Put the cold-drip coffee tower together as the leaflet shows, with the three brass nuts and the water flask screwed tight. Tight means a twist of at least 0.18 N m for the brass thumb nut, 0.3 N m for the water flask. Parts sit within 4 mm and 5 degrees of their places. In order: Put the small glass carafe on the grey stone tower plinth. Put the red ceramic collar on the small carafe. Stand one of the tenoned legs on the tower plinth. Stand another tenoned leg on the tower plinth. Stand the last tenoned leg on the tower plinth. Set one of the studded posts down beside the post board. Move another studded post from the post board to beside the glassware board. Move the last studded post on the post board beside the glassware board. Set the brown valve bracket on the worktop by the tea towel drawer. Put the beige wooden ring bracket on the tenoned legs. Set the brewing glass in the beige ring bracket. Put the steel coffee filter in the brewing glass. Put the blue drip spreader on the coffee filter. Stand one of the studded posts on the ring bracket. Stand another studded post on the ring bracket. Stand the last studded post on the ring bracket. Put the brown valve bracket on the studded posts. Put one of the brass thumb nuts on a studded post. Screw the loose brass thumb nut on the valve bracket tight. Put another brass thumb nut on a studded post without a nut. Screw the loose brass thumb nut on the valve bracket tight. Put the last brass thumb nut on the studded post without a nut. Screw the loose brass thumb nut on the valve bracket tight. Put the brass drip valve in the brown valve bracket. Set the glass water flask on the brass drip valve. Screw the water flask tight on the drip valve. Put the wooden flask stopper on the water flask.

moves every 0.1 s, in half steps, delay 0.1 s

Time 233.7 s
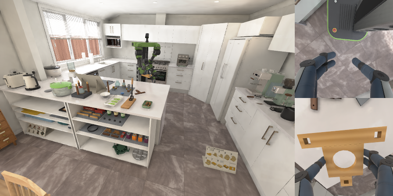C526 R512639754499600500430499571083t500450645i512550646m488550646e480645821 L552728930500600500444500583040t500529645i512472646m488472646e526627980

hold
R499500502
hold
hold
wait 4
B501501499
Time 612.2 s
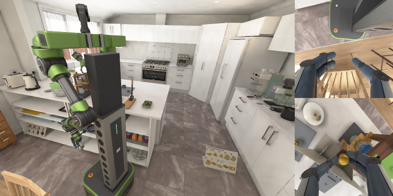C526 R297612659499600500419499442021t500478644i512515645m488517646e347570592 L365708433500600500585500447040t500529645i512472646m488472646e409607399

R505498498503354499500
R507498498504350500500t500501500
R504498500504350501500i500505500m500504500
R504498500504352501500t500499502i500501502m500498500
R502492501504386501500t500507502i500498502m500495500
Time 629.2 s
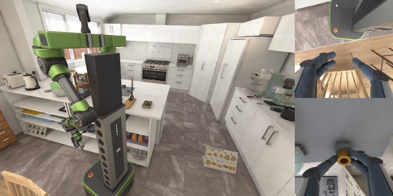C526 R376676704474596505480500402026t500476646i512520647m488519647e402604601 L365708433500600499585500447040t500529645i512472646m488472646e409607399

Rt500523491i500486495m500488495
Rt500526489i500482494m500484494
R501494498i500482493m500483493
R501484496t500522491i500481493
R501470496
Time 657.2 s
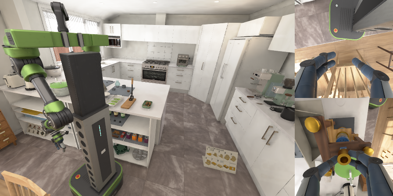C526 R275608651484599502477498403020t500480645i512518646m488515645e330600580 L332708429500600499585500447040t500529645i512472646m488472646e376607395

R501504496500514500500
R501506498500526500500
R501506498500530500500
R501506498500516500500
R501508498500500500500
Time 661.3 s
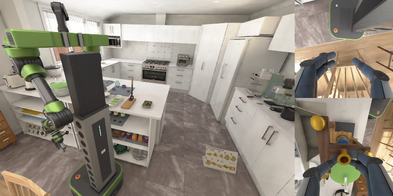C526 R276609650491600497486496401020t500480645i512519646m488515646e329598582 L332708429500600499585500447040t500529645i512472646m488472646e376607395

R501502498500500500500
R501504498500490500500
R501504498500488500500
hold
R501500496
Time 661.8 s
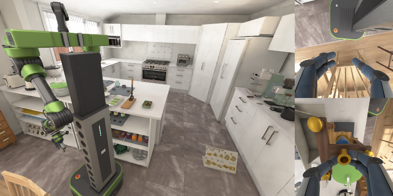C526 R276610650491600497483496402020t500480645i512519646m488515646e329598581 L332708429500600499585500447040t500529645i512472646m488472646e376607395

R501498496
hold
hold
R501502498
R501506498
R501508498
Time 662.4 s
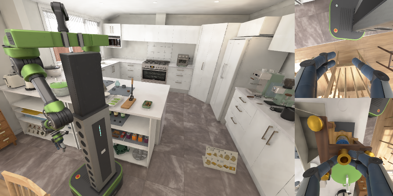C526 R276610650491600497485496401020t500480645i512519646m488515646e329599581 L332708429500600499585500447040t500529645i512472646m488472646e376607395

R501508498t500522491i500480492m500484494
R501506498t500508498i500493498m500494498
Rt500499500i500501500m500501500
Rt500498500i500502500m500502500
Rt500497500i500503500m500503500
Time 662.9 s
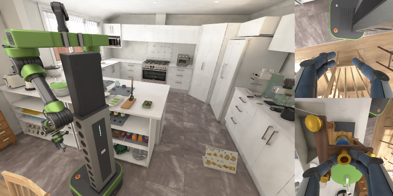C526 R276612650491600498485496401023t500478645i512520646m488517646e329599581 L332708429500600500585500447040t500529645i512472646m488472646e376607395

Rt500496500i500503500m500504500
Rt500487500i500512500m500514500
Rt500487500i500514500m500515500
Rt500492500i500510500
Rt500497500i500504500m500506500
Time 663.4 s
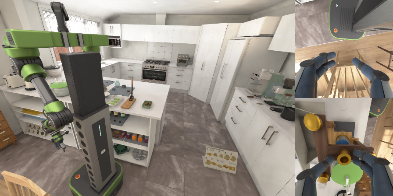C526 R275612650491600497485496401049t500466645i512533646m488531646e329600581 L332708429500600499585500447040t500529645i512472646m488472646e376607395

R503492497t500497500i500503500m500505500
R503466499t500490500i500509500m500510500
R508438501
R538424513501502503500
R576428526500506504500m500503500
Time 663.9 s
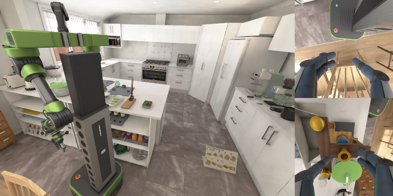C526 R276607651491600498485496401069t500456645i512542646m488542646e329598582 L332708429500600499585500447040t500529645i512472646m488472646e376607395

R610450537500510506500
R631472545500512506500
R640492549502512507500
R641506551502512505500
R640514549502512505500
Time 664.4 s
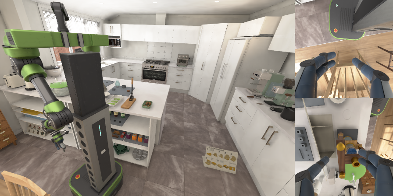C526 R297599658486599499479496402071t500455645i512543646m488544646e337599588 L332708429500600499585500447040t500529645i512472646m488472646e376607395

R638520548503512503500
R638524548501512503500
R637530550501514503500
R638534552502514505500
R638538554502516505500
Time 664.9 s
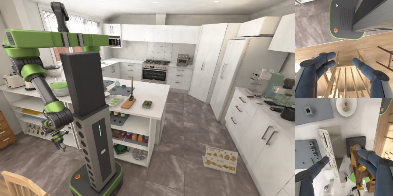C526 R324604669484599501471496404072t500455645i512543646m488544646e352604591 L332708429500600499585500447040t500529645i512472646m488472646e376607395

R636542554503516503500
R634544553503518503500
R632548552503518503500
R632554552505520504500
R629556553506520502500
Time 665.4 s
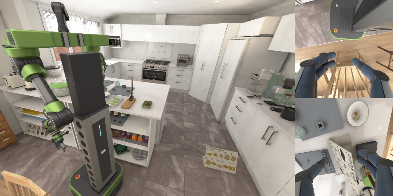C526 R350613680481598504460496408072t500455645i512543646m488544646e366608592 L332708429500600499585500447040t500529645i512472646m488472646e376607395

R627558554506522502500
R624560556504524501500
R622564555504526501500
R620568556506526502500
R615572558506528502500
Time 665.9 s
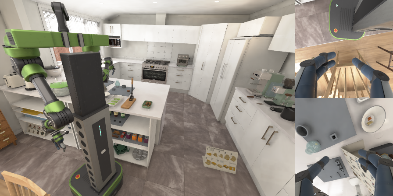C526 R375625691480598509447497415072t500455645i512543646m488544646e377608593 L332708429500600499585500447040t500529645i512472646m488472646e376607395

R610576559506530502500
R606580559506532500500
R600582557506532500500
R593580554504532500500
R580570549504528500500
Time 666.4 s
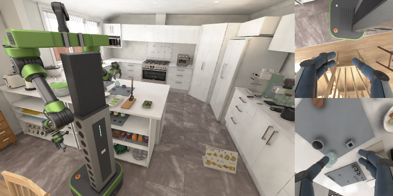C526 R396641703481597516431498428072t500455645i512543646m488544646e386605596 L332708429500600499585500447040t500529645i512472646m488472646e376607395

R564558540504524500500
R544538526
hold
hold
hold
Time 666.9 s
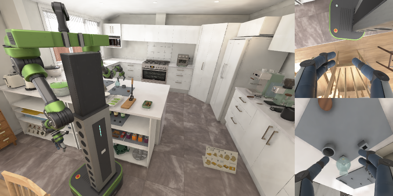C526 R406650710483597520422499437072t500455645i512543646m488544646e390598601 L332708429500600499585500447040t500529645i512472646m488472646e376607395

hold
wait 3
R498498499
R496498499
hold
hold
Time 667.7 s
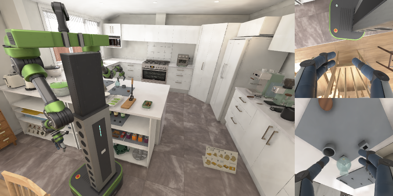C526 R406650710484597520422500437072t500455645i512543646m488544646e390598602 L332708429500600499585500447040t500529645i512472646m488472646e376607395

hold
hold
B504498500
B514494500
B529488499
B542482499
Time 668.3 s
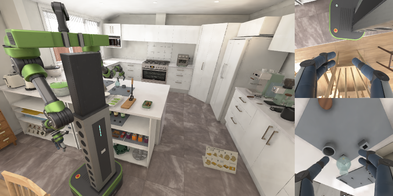C526 R405650711483597520422500437072t500455645i512543646m488544646e389598604 L331708430500600500585500447040t500529645i512472646m488472646e375607397

B551478499
B554477499
B551479499
B542482499
B528488499
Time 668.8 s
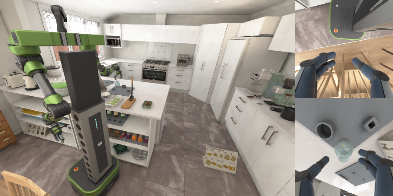C526 R389652734484597519422500437072t500455645i512543646m488544646e374598625 L314708454500600499585499447040t500529645i512472646m488472646e359607418

B513494499
hold
hold
hold
hold
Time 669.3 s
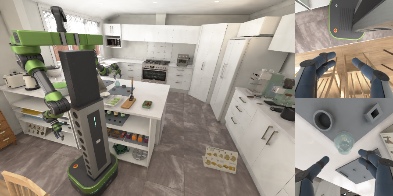C526 R387650739484597520422500438072t500455645i512543646m488544646e370599631 L311708459500600500585500447040t500529645i512472646m488472646e355607425

hold
hold
hold
hold
hold
